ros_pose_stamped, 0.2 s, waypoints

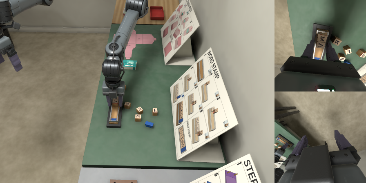R 525 -100 1021, 0 0 -100, 0 -100 0, 94. L 355 283 808, 1 0 -100, -43 90 0, 42. Base. Camera 897 660 1552, -63 -30 -71, -45 89 1
right_pose: {position: {x: 0.5252, y: -0.1001, z: 1.0211}, orientation: {x: -1.000, y: 0.000, z: 0.000, w: 0.000}}
right_gripper: {position: 0.0940}
left_pose: {position: {x: 0.3554, y: 0.2826, z: 0.8081}, orientation: {x: -0.219, y: 0.976, z: 0.000, w: 0.003}}
left_gripper: {position: 0.0419}
base: {forward: 0.0000, left: 0.0000, turn_left: 0.000}

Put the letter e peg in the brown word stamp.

base: {forward: 0.0001, left: 0.0001, turn_left: 0.000}
